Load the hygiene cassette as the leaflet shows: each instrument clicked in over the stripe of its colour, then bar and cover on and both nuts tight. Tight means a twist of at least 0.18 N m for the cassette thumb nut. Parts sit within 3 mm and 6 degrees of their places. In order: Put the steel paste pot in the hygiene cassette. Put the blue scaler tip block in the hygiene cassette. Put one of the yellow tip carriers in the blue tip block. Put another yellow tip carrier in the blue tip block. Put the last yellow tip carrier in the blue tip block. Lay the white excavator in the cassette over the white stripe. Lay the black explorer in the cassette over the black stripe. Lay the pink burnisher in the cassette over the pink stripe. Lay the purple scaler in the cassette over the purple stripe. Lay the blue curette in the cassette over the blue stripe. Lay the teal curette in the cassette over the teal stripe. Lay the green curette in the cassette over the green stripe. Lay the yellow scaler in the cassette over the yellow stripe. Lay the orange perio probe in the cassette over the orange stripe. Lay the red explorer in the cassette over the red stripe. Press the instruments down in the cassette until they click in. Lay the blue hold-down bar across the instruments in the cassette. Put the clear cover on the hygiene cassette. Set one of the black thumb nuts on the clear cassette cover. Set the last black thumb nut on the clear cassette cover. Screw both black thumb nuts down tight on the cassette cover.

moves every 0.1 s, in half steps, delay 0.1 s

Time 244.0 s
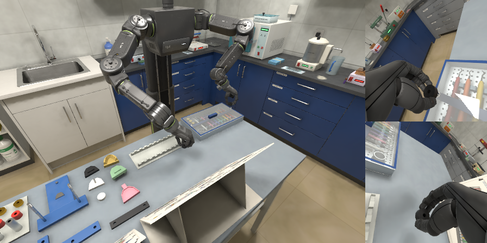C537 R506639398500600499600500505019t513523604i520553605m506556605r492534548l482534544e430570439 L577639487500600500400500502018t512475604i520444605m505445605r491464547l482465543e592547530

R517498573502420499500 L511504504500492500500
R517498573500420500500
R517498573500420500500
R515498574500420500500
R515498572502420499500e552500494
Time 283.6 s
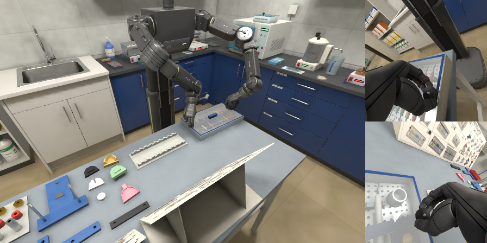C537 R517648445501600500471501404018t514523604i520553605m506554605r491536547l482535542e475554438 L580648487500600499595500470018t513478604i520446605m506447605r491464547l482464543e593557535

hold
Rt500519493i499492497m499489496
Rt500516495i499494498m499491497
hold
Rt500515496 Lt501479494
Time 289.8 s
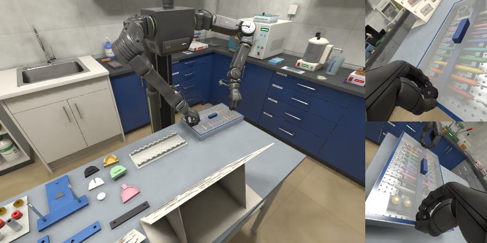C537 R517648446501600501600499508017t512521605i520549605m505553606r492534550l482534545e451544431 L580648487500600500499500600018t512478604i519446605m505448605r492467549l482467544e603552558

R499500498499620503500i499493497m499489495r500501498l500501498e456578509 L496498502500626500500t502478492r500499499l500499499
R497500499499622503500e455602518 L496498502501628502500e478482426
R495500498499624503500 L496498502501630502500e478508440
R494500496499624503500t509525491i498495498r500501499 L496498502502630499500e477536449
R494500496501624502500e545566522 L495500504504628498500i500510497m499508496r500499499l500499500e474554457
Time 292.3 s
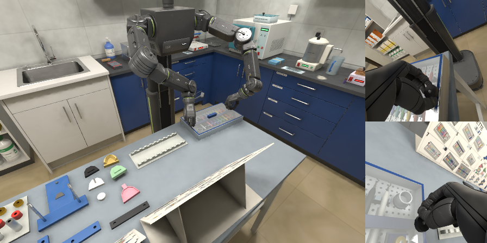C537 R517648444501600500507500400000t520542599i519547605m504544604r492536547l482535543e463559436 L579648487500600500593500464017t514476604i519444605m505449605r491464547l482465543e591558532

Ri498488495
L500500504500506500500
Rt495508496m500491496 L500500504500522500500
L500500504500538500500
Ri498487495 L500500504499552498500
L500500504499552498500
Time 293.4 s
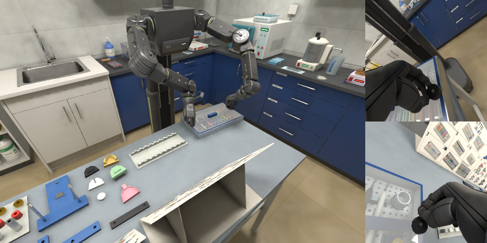C537 R516648445501600500507500400000t519542600i520547606m505539603r492536547l482535543e463560436 L579648487500600500577500437001t504465600i519446605m505456603r491464547l482465543e587558527

Ri497486494m500495497 Lt510488496m500506498
R502498505t497509496i497487495m500496498 L504500505t509489496m500505498
Rt496498500i499496498m500505501r500499501l501499502 Lt508498500i499506498m500497500r500500501l500500501
Rt494482503i501510499m501516502r500499503l501498505 L504498505t508513503i500495500m500485502r500502505l501502505
R502496505t494472504i501515500m501521502r500498507l501498505 Lt507520504i500489500m500482502r501502507l501502506
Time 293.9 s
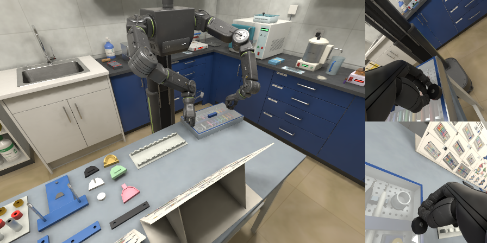C537 R516648445501600500507500400000t519541600i519548606m505541603r492536548l482534544e463559436 L579648487500600500577500436003t505466601i520446606m505455603r491464548l481465544e587558527

R502496505501492502500t494471504i501514499m500521501l500499505 L504496505t508521503i500488499m500483501
R500498511501468502500t494469504i500510500m499513501r500499504e496486495 Lt508517501r500500504l500500503
R499498512500440500500t493470502e484472489 L496496502t502506500i500497500
R496500511500408500500t492472500r500500502l500500501e451472483 Lt500501500
R493500510501384502500t492475499i500501500r500500501e409490483 Lt499497500
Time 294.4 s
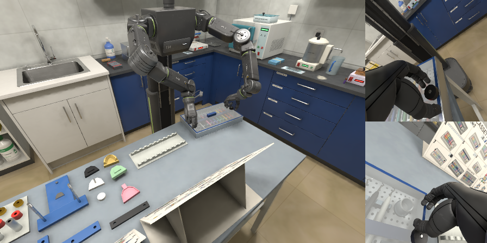C537 R518647445500600500524500403034t516518604i520564606m505565605r492534554l482533549e463557435 L580648487500600500577500437042t514489604i520434605m505435605r492466556l482467550e587558527

R491500509501368502500t492481499e379506488 Li500501500
R490500507500360500500t490484499e372506493
R485500505499356498500t487486499e395494496 L496496502
R482500499499360498500t484486499e437474495
R486498498500376496500t483491498 L496494500
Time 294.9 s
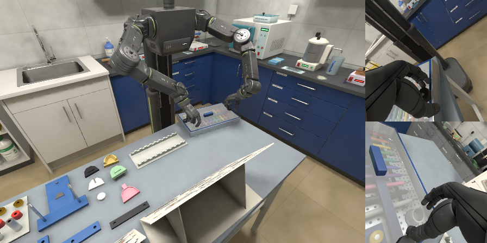C537 R518647447498600501589502454046t520506604i520565606m505565605r492534555l482533550e445556433 L580647487500600500577500437039t513486604i520435605m505435605r491466556l482467550e587558527

R493498494500400496500t482494498
R496498495500434496500t485496497
Rt503509501
Rt509512502
Rt510511502
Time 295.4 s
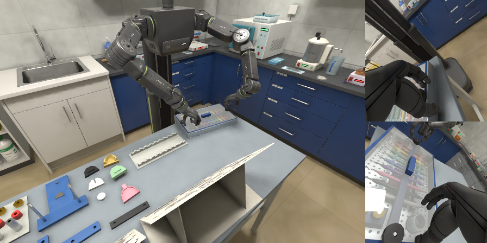C537 R516647446499600500600501505045t508507604i520565606m505565605r492534555l482533550e444549431 L579647487500600500577500437039t513486604i520435605m505435605r491466556l482467550e587558527

hold
Rt502503500
hold
hold
L500500504
hold
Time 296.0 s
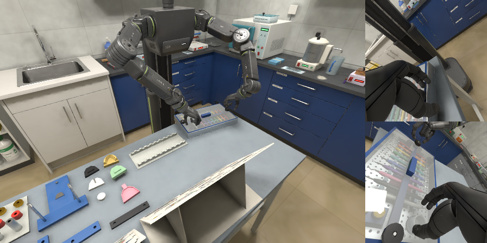C537 R516647446500600500600500506039t513514605i520565606m505565605r492534555l482533550e444548431 L579647487500600500577500437039t513486604i520435605m505435605r491466556l482467550e587558527

hold
hold
R501498502t500499500i500501500m500501500 L499496503t499501500i500499500m500498500
R501496502t500498500i500502500 Lt499502500
R501494502m500501500 L499494503
R501492502 L499490503t500501500i500499500
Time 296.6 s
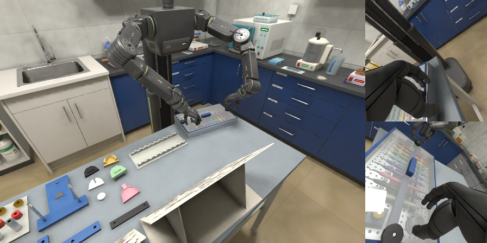C537 R517647446500600500600500506041t513513605i520566606m505566605r492534555l482533550e444548431 L579647487500600500577500437041t512487604i520434605m505433605r491466556l482467550e587557527

R499482503 L499480503
R499468503 L499466503
R497436503 L497436503
R499408503 L497408503
R500400504 L497400503
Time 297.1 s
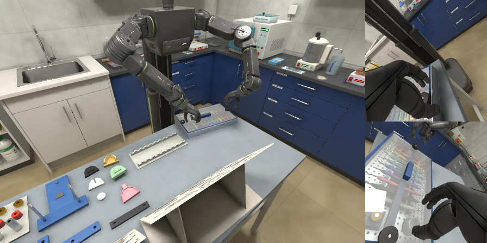C537 R517641446500600500600500506042t513512605i520567606m505566605r492534555l482533550e444544431 L579641487500600500577500437042t512488604i520433605m505433605r491466556l482467550e589554528

R500412504 L500410504
R500442504 L500440504
R501468502
hold
hold
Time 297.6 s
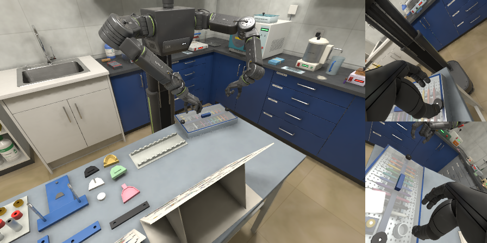C537 R517627446500600500600500506042t513512605i520567606m505566605r492534555l482533550e443531431 L579627487500600500577500437042t512488604i520433605m505433605r491466556l482467550e593544532

hold
hold
R483508512 L488510499500504500500
R465522520500504500500 L477526493500508500500e481518471
R442548532502510499500e423580504 L465554485500514500500e466536458
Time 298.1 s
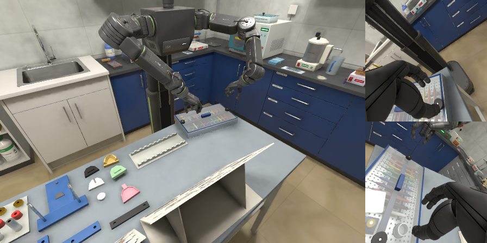C537 R516628447500600500600500506042t513512605i520567606m505566605r492534555l482533550e443530431 L579628487500600500577500436042t512488604i520433605m505433605r491466556l482467550e593543532

R427570537501514497500e395614514 L457578482500518500500
R431586533500518500500e405628523 L465588485500518500500
R449588523500516500500e436612524 L476584491500516500500
R471572513498512501500 L488564499
R488550508 L496544502
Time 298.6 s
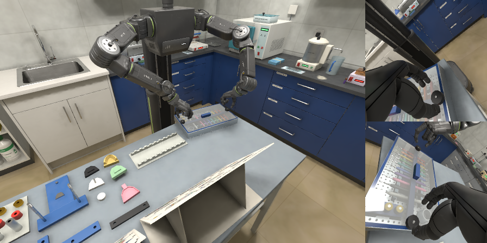C537 R505642452500600501600500497042t513512605i520567606m505566605r492534555l482533550e428549433 L573642484500600501570501428042t512488604i520433605m505433605r491466556l482467550e586553524

R496526506
L500510504497502499500
hold
hold
L499498503500500500500
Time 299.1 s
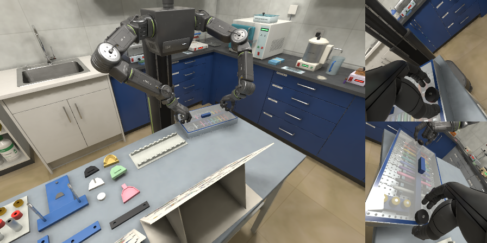C537 R504646453500600500600500495042t513512605i520567606m505566605r492534555l482533550e426555435 L572646484500600500568500427042t512488604i520433605m505433605r491466556l482467550e583557522

hold
hold
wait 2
R503500501t500505500i500495500m500495500 L501500502t500495500i500505500m500504500
R502502499499500498500 L501502502
R502504499t500505500i500494500m500495500 Lt500495500i500505500m500504500
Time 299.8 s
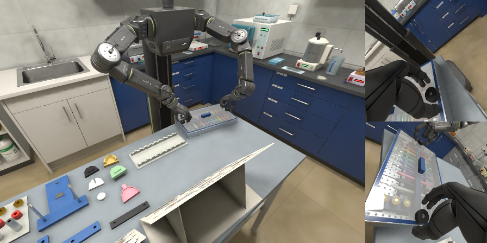C537 R504646453500600500600500495040t513513605i520566606m505565605r492534555l482533550e426555435 L572646484500600500568500427040t512487604i520434605m505434605r491466556l482467550e583557522

Rt500505500i500494500m500495500 L499502503t500496500i500505500m500504500
R501502502t500504500i500494500m500495500 L499502503t500496500i500505500m500504500
R501502502t500504500i500494500m500495500 L499502503t500496500i500505500m500504500
R499502503t500505500i500494500m500495500 L499502503t500496500i500505500m500504500
R499502503500502500500t500505500i500494500m500495500 L499502503t500496500i500505500m500504500
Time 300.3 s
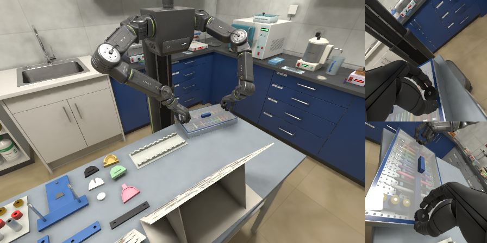C537 R504647452501600500600499495024t513520605i520556606m505557605r492534555l482533550e426556435 L573647484500600500568500427026t513480604i520443605m505441605r491466556l482467550e583558522

R499502503500506500500t500500499i500493500m500499500 Lt500501500i500502500m500504501
R499502503500516500500t500506499i499497499m500497499 Li500500499m500504501
R499502503500536500500t501515496i498494497m500493497r500500498l500500498 Lm500505500
R500502500500556500500t503523493i498491496m500489495l501500498 Lt500498500i500501500m500501500
R500500500500572500500t504524492i498490496r500500497e490546517 Lt501490498i499505499m500504498r500500499l500500499
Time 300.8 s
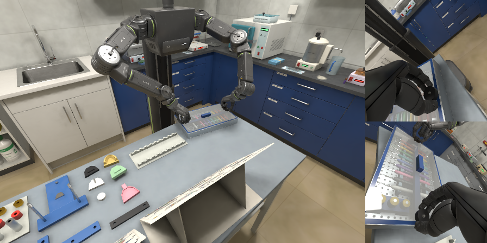C537 R504648452500600500599500485019t511521604i520552605m505555606r492534554l482533549e424560437 L572648484500600500568500427023t512481605i520444605m505446606r491466556l482467550e583558522

R500500500500582500500m499488495l501500498 Lt501483496i499509498m499507497r500500497l500500498
R502500499500586500500t507522493r500500498 Lt502479494i499511497m499510496l501500498
R501500497497582499500t510522493r500500498l500500498 Ll501500498
R499500498497560499500t512522493r500500498l500500498 Lt503480494i498511497m500510496r500500498l501500498
R500498500497536499500t514523492r500500498 Lt503483495i498509497m500508496r500500498
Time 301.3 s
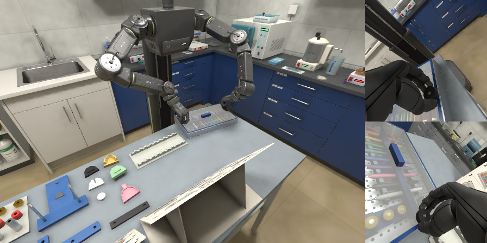C537 R504648452500600500578500438017t505523604i520551605m505554605r492534551l483533546e425569440 L572648484500600500568500427018t512478604i520446605m505447605r492466553l482467548e582558522

Lt503484496m500508497r500500498l500500498
Rt517523492r500501498l500501498 Lr500500498l500500498
R500500500500504500500 Lr500500498
Rt519523492i498491497
R500500500500506500500 Lr500499498l500499498
R500498500500520500500i498490497r499501499l500501499
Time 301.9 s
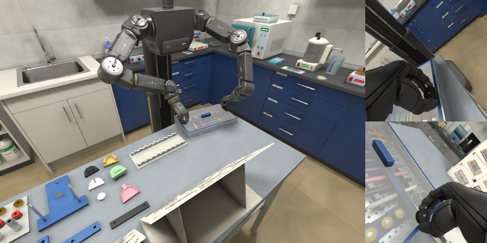C537 R504648452501600500572499430017t504523603i520551605m505554605r492534548l482534544e425570440 L572648484500600500568500427019t512478605i520446605m505447605r492466550l482467545e582558522

R500500500500536500500e523518503
R499500498500550500500
R497500499500554500500 Lt503483495r500499499l500499499
R497500499498542501500 Lt504480494i499511497m500509496
Rt498514495m499486493r500501499 Lt504478492i498512496m500510495
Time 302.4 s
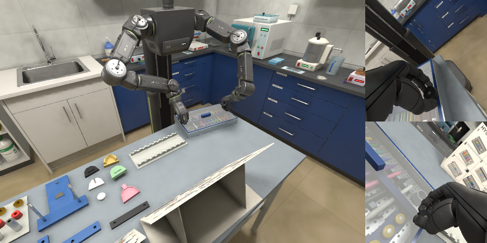C537 R505648452501600500556500417010t522529603i520547604m505554605r491535547l482535543e429573441 L573648484500600500568500427019t511478605i520446605m505447605r492465548l482466543e582558522

Rt492507498i498493497m500488495 Lt504478492m500511495r500499499
Li498513496
hold
Rt493508497i499492497m499487495
R489500500501502502500t495507497m499488495 Lt503484496i498510497m499509497
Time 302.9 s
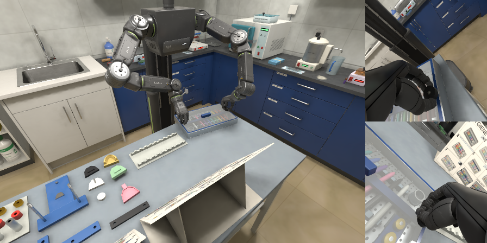C537 R506648452501600499546499411000t523539600i519546604m506553605r491536547l482535543e431576442 L573648484500600500568500427018t512477604i520446606m506447605r492464547l482465542e583558522

R489498500t494499500i500499499m499494497r500500501l500500501 L499498503t501494499i499503499m500503499
R491498500t492485504i501511501m499505499r500498506l500499503 L499496503t500501500i500499500m500499500
R491496500t490475505i502517502m499513500r500498505l501498506 L499494503t500501500i500499500
R491494500t489473504i500520501m499513500r500499506l500499504 L498490501t500501500i500498500m500498500
R490482502t488473502i499512500r500500504 L496480502t500502500i500498500m500498500
R490468507t486473501r500499502l500500501 L495466504t501505499i500494499m500494499r500501501l500500501
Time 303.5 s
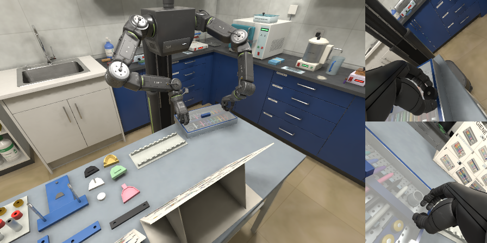C537 R505647451500600500545500411029t521524603i521564606m505565605r492534553l482533548e431575441 L573647484500600500568500427023t511479605i520443606m506443606r492464547l482465542e583558522

R494448511t492488500i500501500r500500502l500500501e506464480 L493448510t501510500i500490500m500489499l501502502
R497438517t499501500r500500501l500500501e543416455 L493438514t501507500m500491500r500500504l500501503
R495432518t502507500l500500501e573376442 L493430518m500495500r500501503l500501505
R491428515t503507500e585356445 L493428518r500501506l500501504
R486424513e580354458 L489424520l500500503
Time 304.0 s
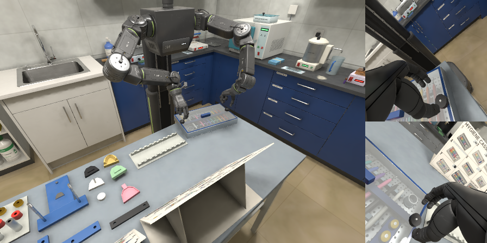C537 R504637454501600500546499411045t511510604i520567605m505567605r492534556l482533549e434566436 L571637485500600500568500427042t512488604i520433606m506433605r492465550l482466547e587550525

R482426513l501500501e563372474 L487426519r500501504
R483444510e542406486 L487444515l500500501
R488466508e523442492 L491466510l501501502
hold
hold
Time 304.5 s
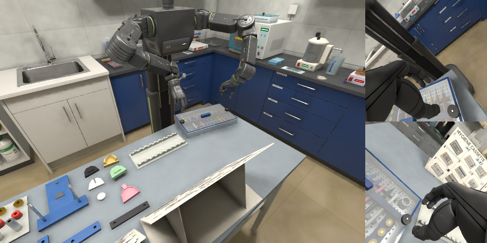C537 R502626456501600500546499411042t512512604i520567605m505567605r492534556l482533550e445543431 L570626488500600500568500427042t512488604i520433606m506433605r492467555l482467550e591540529

hold
hold
R501512497 L499504498500486500500
R505530491 L502512495500470500500
R509560485 L507526486500440500500
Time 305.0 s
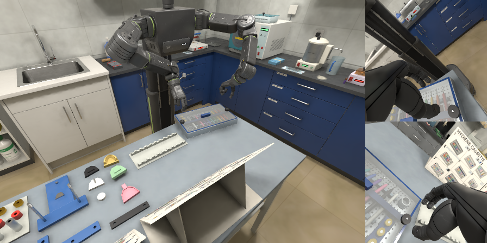C537 R502627455500600500546500411042t512512604i520567605m505567605r492534556l482533550e446543431 L570626488500600500571500429042t512488604i520433606m506433605r492467555l482468550e591541529

R512584482e525548507 L511538480500414500500
R509594485e519560509 L513550479499392498500
R505588491e506570513 L512556484497380499500
R501566497e492562512 L511560491497374499500
R498544501e487548510 L507560497498378501500
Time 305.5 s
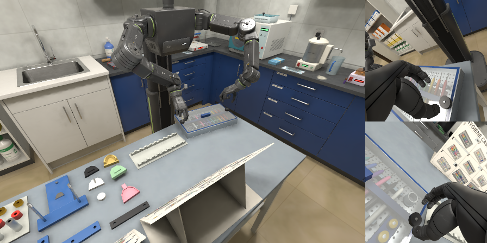C537 R504643452500600500546500411042t512512604i520567605m505567605r492534556l482533550e448555432 L572636483501600500600499491042t512488604i520433606m506433605r492467555l482468550e596547537

Re488530508 L503556501498398501500
L503552501498422501500
L501542502498452501500
L500530500498474501500
R498500501 L498518501
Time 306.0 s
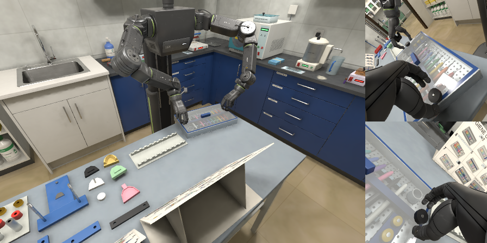C537 R504646452500600500546500411042t512512604i520567605m505567605r492534556l482533550e447558433 L572645483500600501592500539042t512488604i520433606m506433605r492467555l482468550e598551544

L498508501
hold
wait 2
R498502501t500505500i500495500m500495500 L499500503t500495500i500506500m500505500
R500504500 L500504504
R500506500i500495500m500495500 Lt500495500i500506499m500505500
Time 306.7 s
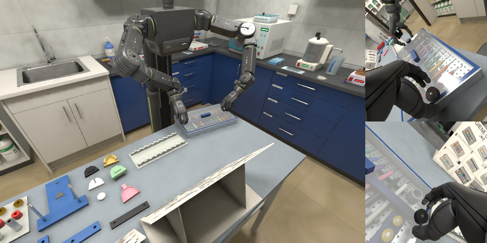C537 R504646452500600500546500411041t512513604i520566605m505566605r492534556l482533550e446558433 L572646483500600500591500541040t512487604i520434606m506434605r492467555l482468550e598552545

R501506502t500503500i500495500m500495500 L499504503t500496500i500507499m500505500
Rt500503500i500495500m500495500 L498504501t500496500m500505500
Rt500503500i500495500m500495500 Lt500496500m500505500
R498502501t500503500i500495500m500495500 L498502501t500496500i499504500m500505500
Rt500503500i500495500m500495500 Lt500496500i499499500m500505500
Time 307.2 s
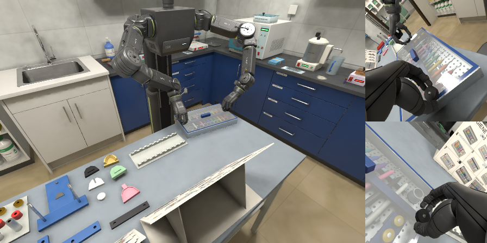C537 R504648452500600500546500411026t513519604i520557605m505558605r492534556l482533550e447559434 L573647483500600500591500541024t512480604i520444605m506443605r492467555l482468550e598553544

Rt500504500i500494500m500495500 L499502503t500501500m500505500
Rt500499500i500498500m500499500 Lt500499500i500501500m500501500
Rt501508498i499496498m500496498r500500499l500500499 Lt501490498i500505499m500504498r500500499l500500499
Rt501517495i498492497m500492496r500500497l500500498 Lt502483495i499508498m499507496r500500497l500500498
Rt502520494i498491497m500491496 Lt501486496m499506497
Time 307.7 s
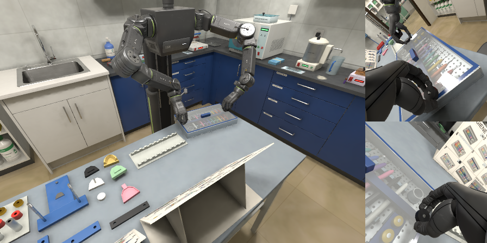C537 R504648452500600500546500411022t513520604i520553606m505555605r492534556l482533550e447559434 L573648483500600500591500541021t512479605i520444605m506446605r492467555l482467550e598554544

Rt501515497i499493498m500493498l501500498 Lt501485495i499507498m499507497l501500498
Rr500500498l501500498 Lt501485496i499508498r500500498l501500498
Rt501514496m500493497r500500498 L498498501r500500498
Rt501515496r500500498l500500498 Lr500500498l500500498
Lr500500498l500500498
R501500502i498492497r500500498l500500498 Lt502484495r500500498
R503500501 L499498503499498498500r499499498l500500498
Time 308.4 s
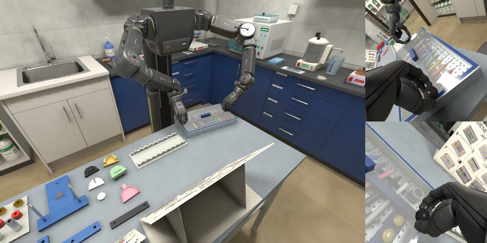C537 R504648452500600500546500411020t513521604i520553605m505554605r492534551l482533545e447559434 L573648483500600500591500541019t512477604i519445605m504447605r492467550l483467546e598554544

R507498497500498500500t502516495r500500498l500501498 L502498504l500499498
R513498494500494500500t502517495r500501498 L505498507500494500500
R517500490499492498500t502520494i499491498m500492497 L509498509500494500500
R525500487499490498500t503523493i499492498m500492497l500501499e501504502 L511498510500492500500t501484495i499510497r500499499l500499499
R530500484497490499500r500501499e498506501 L514500511500490500500t502482494i499511497m500509497
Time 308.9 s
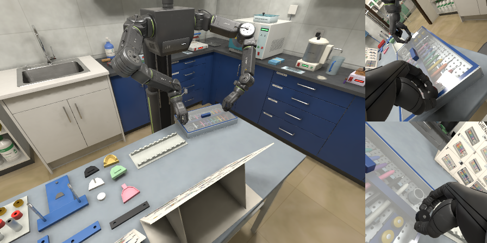C537 R505648451500600500548500412020t512519604i519551605m505553604r492534548l482534543e447559433 L573648484500600500590500544018t512476604i520444605m504447605r491466548l482466544e598553545

R532498484498490501500 L516500512500490500500t502480493i499512496m500509496r500499499
R534498483498490501500t501524492i500496498 L516500512500490500500r500499499l500499500
R533498481499490498500t501524492i500500499r499501500 L519500513500490500500t502482494i498514496m500510496
R532498484499490498500t501525492i500497500m499490497e503502501 L519500513500490500500t502483494
R530496484499490498500t501524492i499494499m499491497e496506502 L517500514500490500500
